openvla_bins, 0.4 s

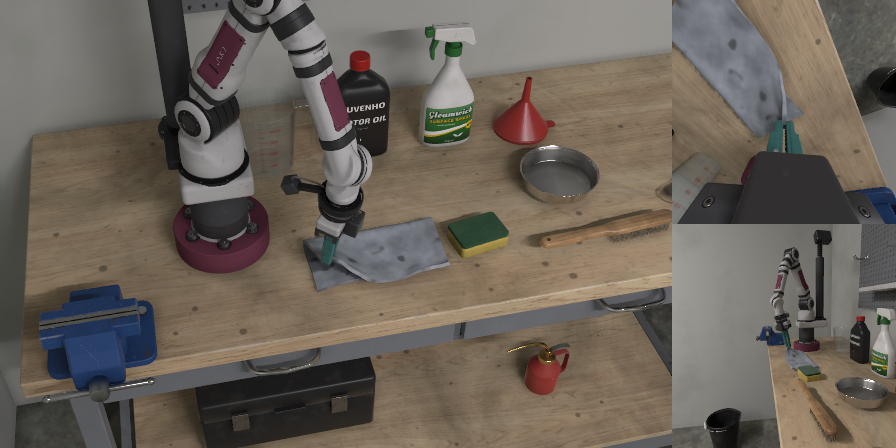R -12 51 1464, -12 56 82, -41 72 -55, 3. Camera 1118, 0 -72 -69

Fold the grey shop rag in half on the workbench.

125 155 142 133 141 142 20
